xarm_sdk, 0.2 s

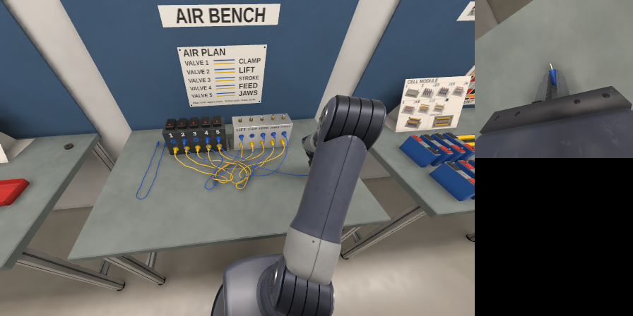R 467 -317 23, -9 -50 -86, -98 20 -1, 13. Base. Camera 21 143 657, 69 -8 -72, -11 -99 0
arm.set_servo_cartesian([466.8, -317.1, 23.2, -179.3, -30.5, -102.0])
arm.set_gripper_position(97)
base.move(0.0, 0.0, 0.0)

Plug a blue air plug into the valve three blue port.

arm.set_servo_cartesian([470.6, -301.3, 56.3, -179.4, -30.5, -99.1])
arm.set_gripper_position(1)
